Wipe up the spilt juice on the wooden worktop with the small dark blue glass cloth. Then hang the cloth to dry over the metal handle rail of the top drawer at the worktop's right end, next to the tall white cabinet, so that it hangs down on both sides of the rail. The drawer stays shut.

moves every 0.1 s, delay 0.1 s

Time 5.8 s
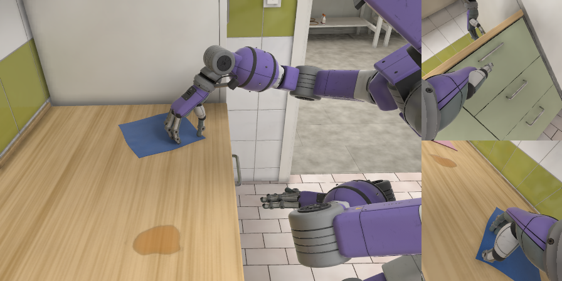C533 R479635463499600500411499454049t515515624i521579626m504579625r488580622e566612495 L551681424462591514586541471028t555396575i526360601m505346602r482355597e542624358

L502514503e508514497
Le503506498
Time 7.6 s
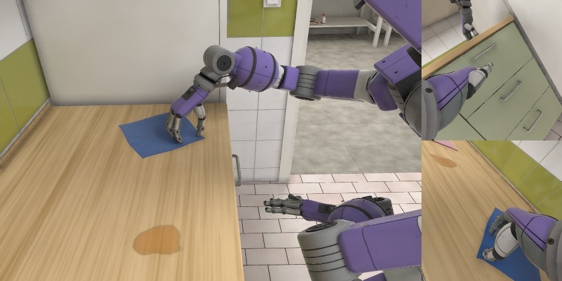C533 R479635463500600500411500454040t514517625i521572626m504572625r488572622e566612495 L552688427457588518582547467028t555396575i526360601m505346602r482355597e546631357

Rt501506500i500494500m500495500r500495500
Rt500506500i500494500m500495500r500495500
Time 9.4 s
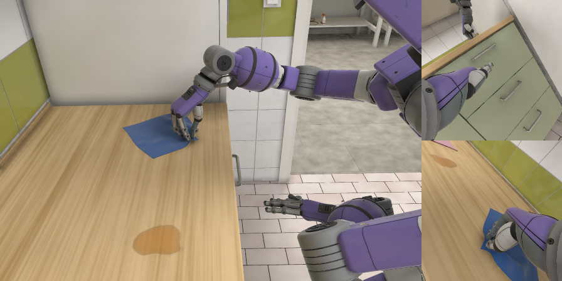C533 R479635463499600500411499454000t514537625i522551626m504550625r488547622e566612495 L552688427457588518582547467028t555396575i526360601m505346602r482355597e546631357

hold
hold
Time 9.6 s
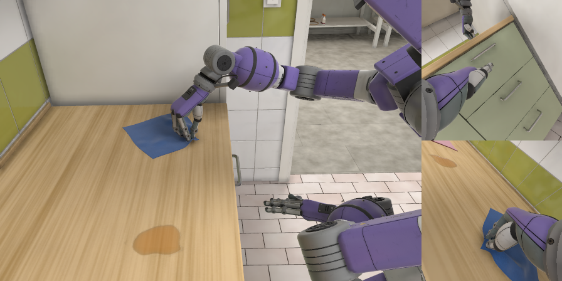C533 R479635463499600500411499454000t514537625i522551626m504550626r488547622e566612495 L552688427457588518582547467028t555396575i526360601m505346602r482355597e546631357

Rm501496498
hold
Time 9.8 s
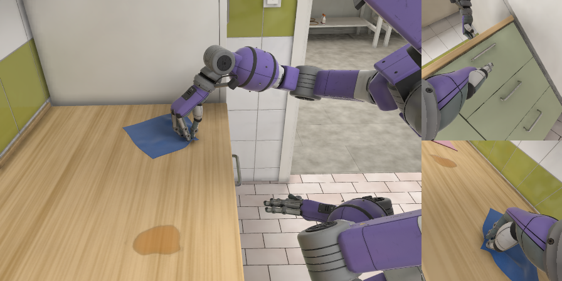C533 R479635463499600500411499454000t514537625i522551626m504550626r488547622e566612495 L552688427457588518582547467028t555396575i526360601m505346602r482355597e546631357

hold
hold
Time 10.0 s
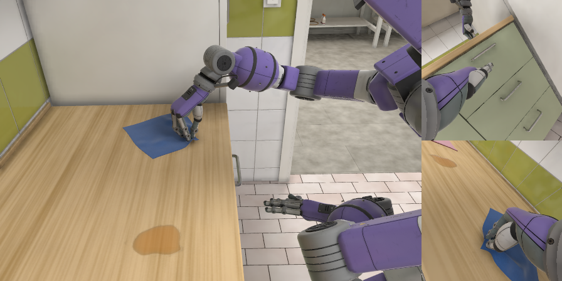C533 R479635463499600500411499454000t514537625i522551626m504550626r488547622e566612495 L552688427457588518582547467028t555396575i526360601m505346602r482355597e546631357

hold
hold
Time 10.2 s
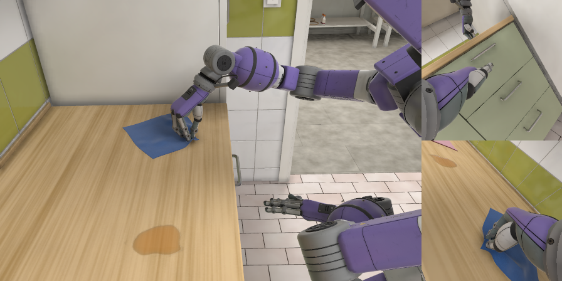C533 R479635463499600500411499454000t514537625i522551626m504550626r488547622e566612495 L552688427457588518582547467028t555396575i526360601m505346602r482355597e546631357

hold
hold
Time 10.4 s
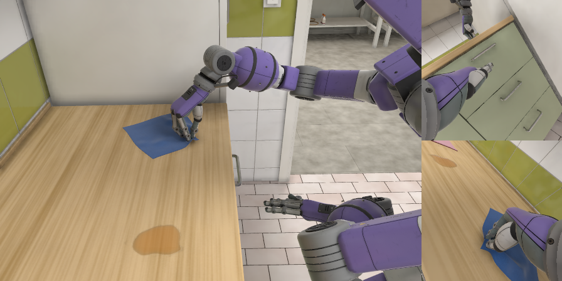C533 R479635463499600500411499454000t514537625i522551626m504550626r488547622e566612495 L552688427457588518582547467028t555396575i526360601m505346602r482355597e546631357

hold
hold
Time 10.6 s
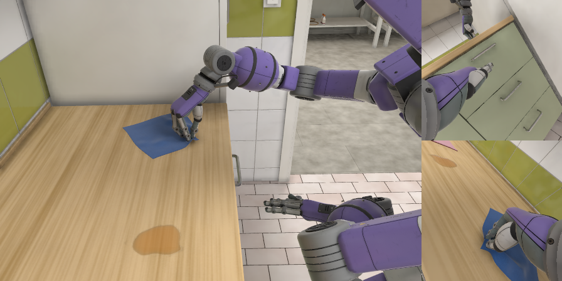C533 R479635463499600500411499454000t514537625i522551626m504550626r488547622e566612495 L552688427457588518582547467028t555396575i526360601m505346602r482355597e546631357

hold
hold
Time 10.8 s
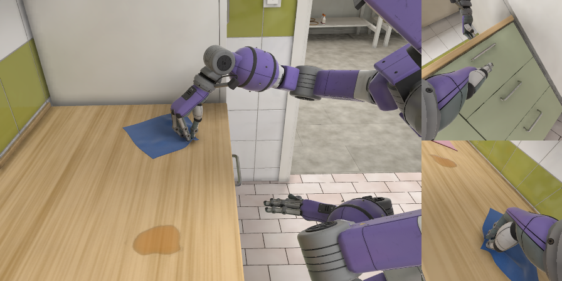C533 R479635463499600500411499454000t514537625i522551626m504550626r488547622e566612495 L552688427457588518582547467028t555396575i526360601m505346602r482355597e546631357

hold
hold
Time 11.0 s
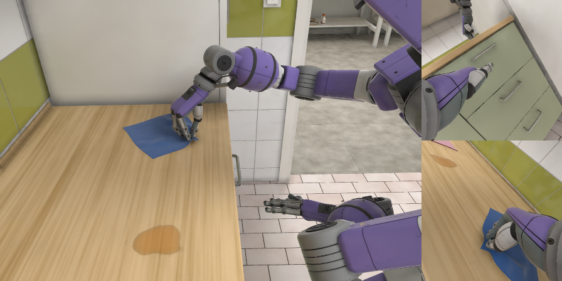C533 R479635463499600500411499454000t514537625i522551626m504550626r488547622e566612495 L552688427457588518582547467028t555396575i526360601m505346602r482355597e546631357

hold
hold
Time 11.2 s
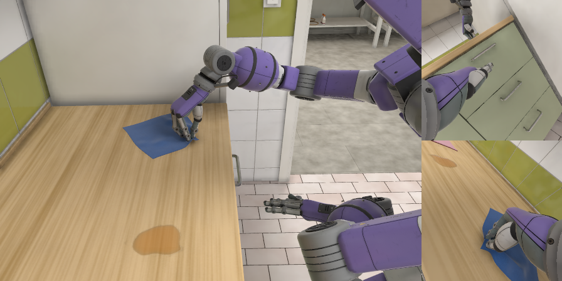C533 R479635463499600500411499454000t514537625i522551626m504550626r488547622e566612495 L552688427457588518582547467028t555396575i526360601m505346602r482355597e546631357

hold
R500502500
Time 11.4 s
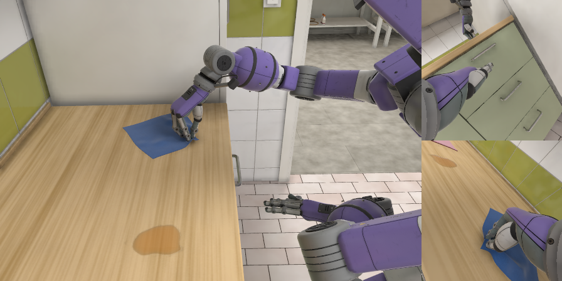C533 R479635463499600500411499454000t514537625i522551626m504550626r488547622e566612495 L552688427457588518582547467028t555396575i526360601m505346602r482355597e546631357

R500499500
R499494497
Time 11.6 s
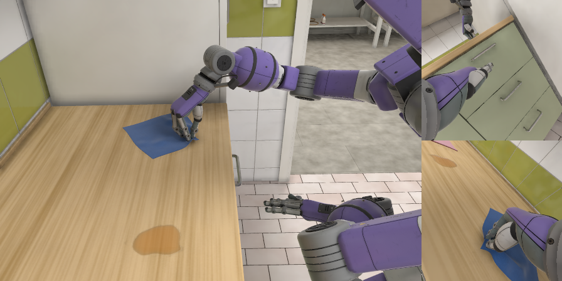C533 R479635463500600500411500454000t514537625i522551626m504550626r488547622e566612495 L552688427457588518582547467028t555396575i526360601m505346602r482355597e546631357

R498489492500501500500
R498489487500504501500
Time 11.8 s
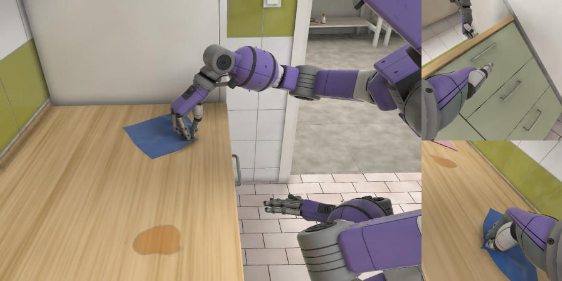C533 R479634462500600500411500454000t514537625i522551626m504550626r488547622e565611495 L552688427457588518582547467028t555396575i526360601m505346602r482355597e546631357

R498491482499507502500
R497494475499511502500
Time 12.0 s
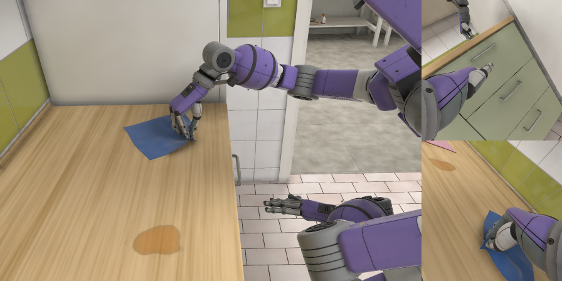C533 R478631460499600500410499456000t514537625i522551626m504550626r488547622e564611494 L552688427457588518582547467028t555396575i526360601m505346602r482355597e546631357

R495495470499513502500 L500501500
R495496472499512502500
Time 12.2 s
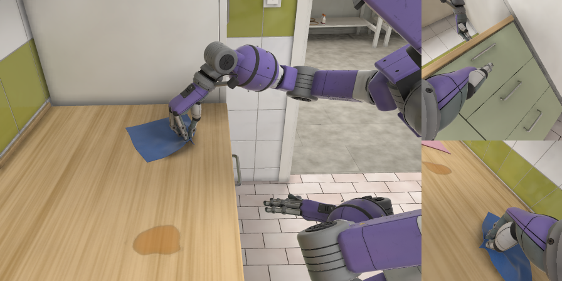C533 R478630455498600499407498463000t514537625i522551626m504550626r488547622e563612493 L552688427457588517582547467028t555396575i526360601m505346602r482355597e546631357

R497497479499510502500
R499498488500506502500
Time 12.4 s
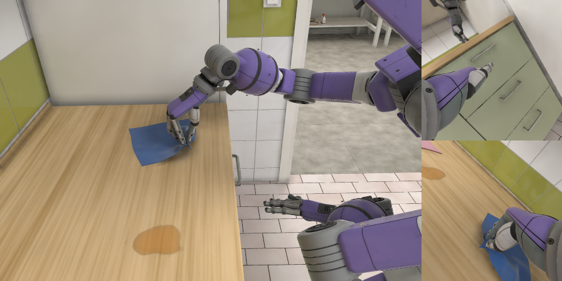C533 R476629448496600499404496472000t514537625i522551626m504550626r488547622e560612490 L552688427457588518582547467028t555396575i526360601m505346602r482355597e546631357

hold
hold
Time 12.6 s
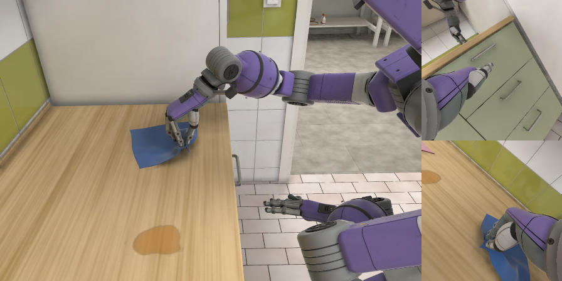C533 R476629446495600499403495477000t514538625i522551626m504550626r488547622e559613489 L552688427457588518582547467028t555396575i526360601m505346602r482355597e546631357

hold
hold
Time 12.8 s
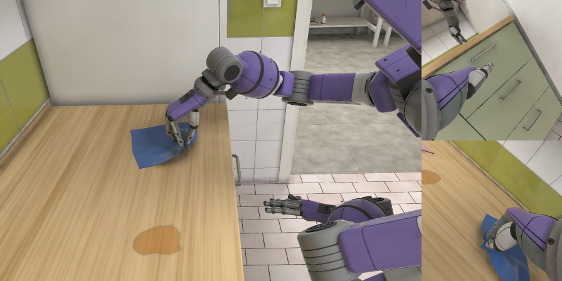C533 R476629445494600499403494477000t514538625i522551626m504550626r488547622e559613489 L552688427457588518582547467028t555396575i526360601m505346602r482355597e546631357

hold
R498501488500503500500
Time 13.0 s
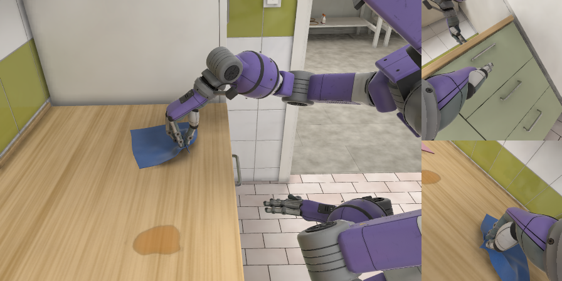C533 R476629445494600499403494477000t514538625i522551626m504550626r488547622e559613489 L552688427457588518582547467028t555396575i526360601m505346602r482355597e546631357

R496501475500507500500
R494501463500510501500
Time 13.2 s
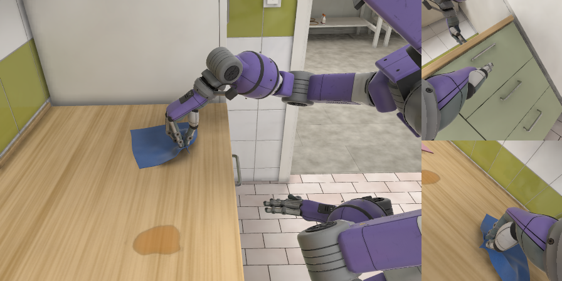C533 R476629444495600499402494479000t514538625i522551626m504550626r488547622e558613488 L552688427457588517582547467028t555396575i526360601m505346602r482355597e546631357

R493502457500512501500
R493502454500513501500e475502467
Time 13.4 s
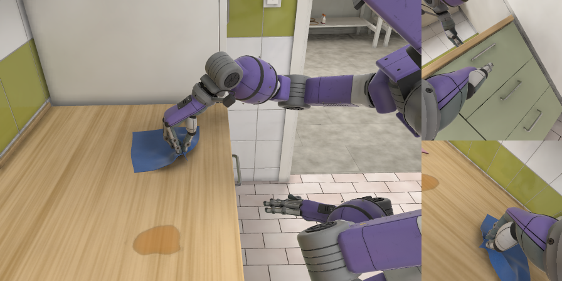C533 R474629436494600499401494486000t514538625i522551626m504550626r488547622e554615483 L552688427457588518582547467028t555396575i526360601m505346602r482355597e546631357

R493502454500513501500e476500465
R493501453500514502500
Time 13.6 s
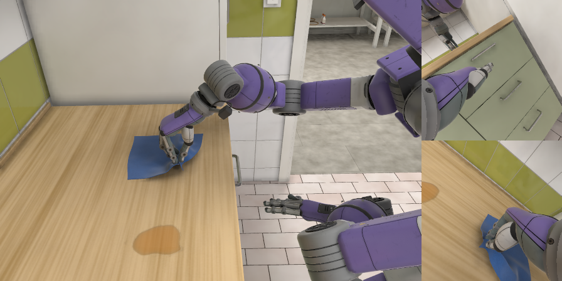C533 R473630427494600500400494495000t514538625i522551626m504550626r488547622e549615477 L552688427457588517582547467028t555396575i526360601m505346602r482355597e546631357

R493502454501513502500
R493502454501513501500
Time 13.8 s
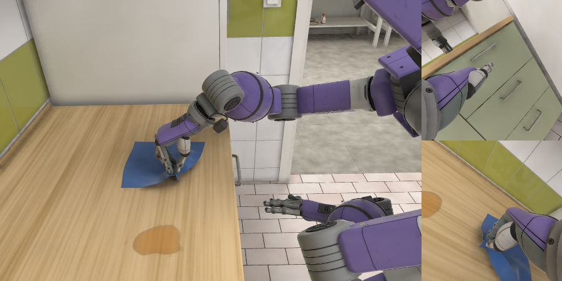C533 R471630417493600500400493506000t514538625i522550626m504550626r488547622e543615468 L552688427457588517582547467028t555396575i526360601m505346602r482355597e546631357

R493501455500513501500
R494501453500513502500
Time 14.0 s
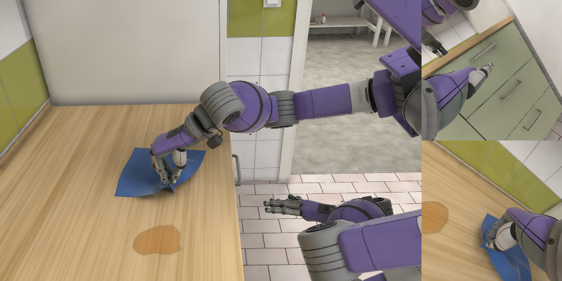C533 R470630407492600502401492515000t514538625i522550626m504550626r488547622e539615458 L552688427457588517582547467028t555396575i526360601m505346602r482355597e546631357

R494502454500512502500
R495502461500508502500e493492461
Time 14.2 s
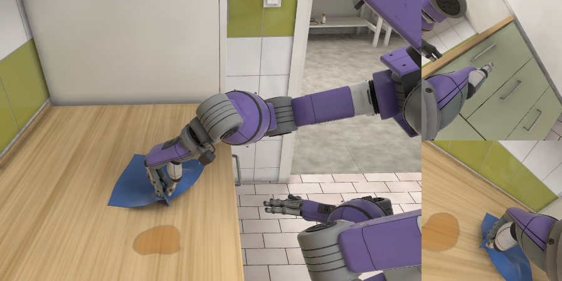C533 R468630397491600502404491525000t514538625i522550626m504550626r488547622e536614447 L552688427457588517582547467028t555396575i526360601m505346602r482355597e546631357

R496501466500504502500e495491468
R498501470501500501500
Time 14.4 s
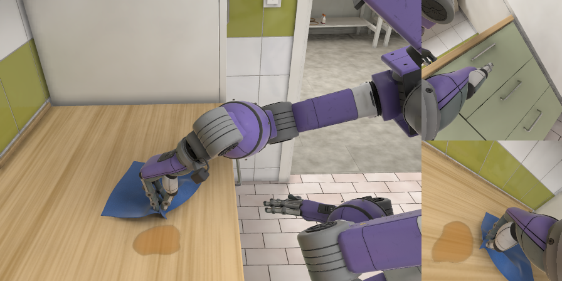C533 R467631388490599503406490531000t514538625i522550626m504550626r488547622e534613438 L552688427457588518582547467028t555396575i526360601m505346602r482355597e546631357

R499502471501498501500
R499502471500497502500
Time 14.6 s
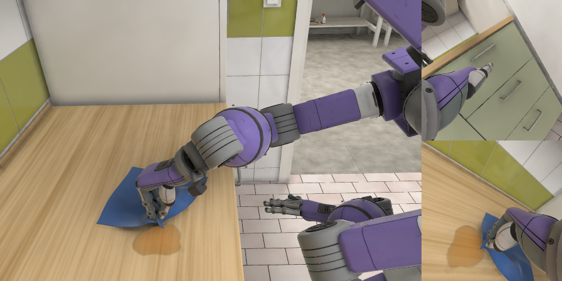C533 R466631382490599504406489532000t514538625i522550626m504550626r488547622e533611432 L552688427457588517582547467028t555396575i526360601m505346602r482355597e546631357

R499502471500497502500e499491481
R499501472500497502500e498486483
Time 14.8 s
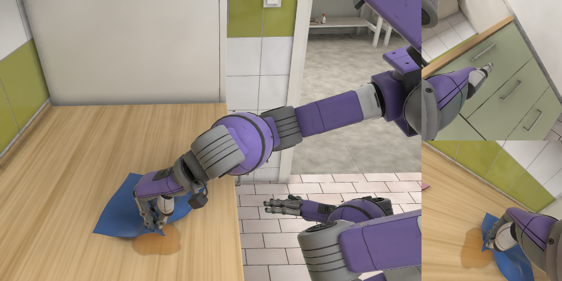C533 R466631375488599504405488530000t514538625i522550626m504550626r488547622e534610427 L552688427457588517582547467028t555396575i526360601m505346602r482355597e546631357

R498500472500497501500e499484482
R499501471500497501500e500485480
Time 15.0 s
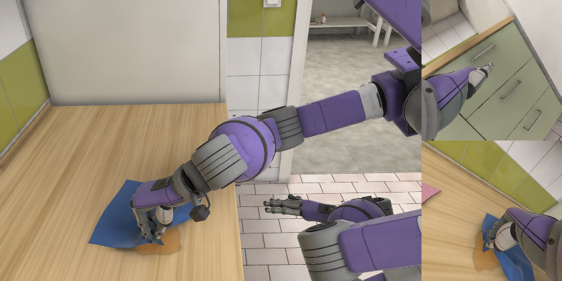C533 R466632369487599504405486528000t514538625i522550626m504550626r488547622e533607424 L552688427457588517582547467028t555396575i526360601m505346602r482355597e546631357

R499502471500497502500e500485479
R499502471500497502500e502485478
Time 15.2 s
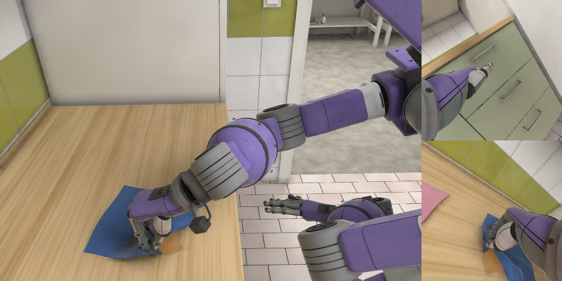C533 R465632363487599504404486526000t514538625i522550626m504550626r488547622e533604419 L552688427457588517582547467028t555396575i526360601m505346602r482355597e546631357

R500501472500497502500e503486478
R505500473500495502500e503488485
